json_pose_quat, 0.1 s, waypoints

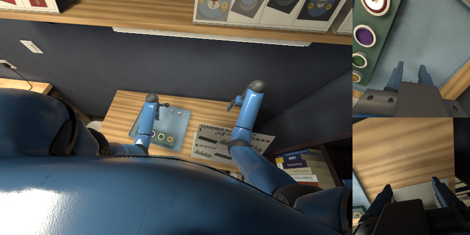R 575 -277 211, 0 0 -100, 0 -100 0, 94. L 458 259 89, 0 0 -100, 96 28 0, 37. Base. Camera 91 15 892, 44 11 -89, 25 -97 0
{"right": {"position": [0.575, -0.277, 0.211], "rotation": [0.000, 1.000, 0.000, 0.000], "gripper": 0.094}, "left": {"position": [0.458, 0.259, 0.089], "rotation": [0.001, -0.601, -0.799, -0.001], "gripper": 0.037}, "base": [0.000, 0.000, 0.000]}

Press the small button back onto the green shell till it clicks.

{"left": {"position": [0.536, 0.196, 0.079], "rotation": [0.001, -0.523, -0.852, -0.001]}}
